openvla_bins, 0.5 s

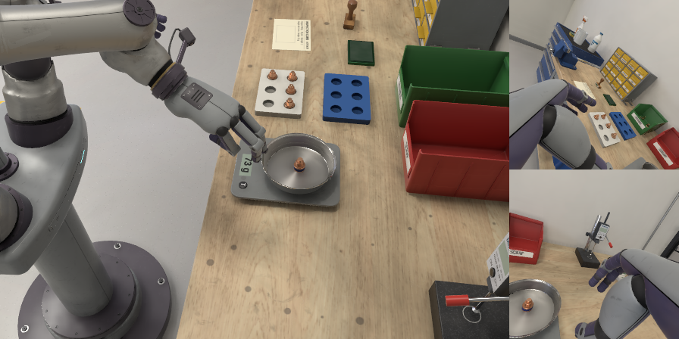R -21 -44 814, 37 58 72, 72 31 -62, 60, tips 16 13 137, 26 89 138, 6 90 138, -11 31 88. L -223 -269 954, 86 51 7, -34 66 -67, 106, tips 17 12 136, 28 -115 137, 5 -116 138, -18 -116 134. Camera 1674, 0 -64 -77

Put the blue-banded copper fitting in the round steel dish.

89 139 104 106 122 141 144 128 128 128 128 128 128 128 128 128 128 128 128 128 128 128 128 128 128 255 128 128 128 128 128 128 128 128 128 128 128 128
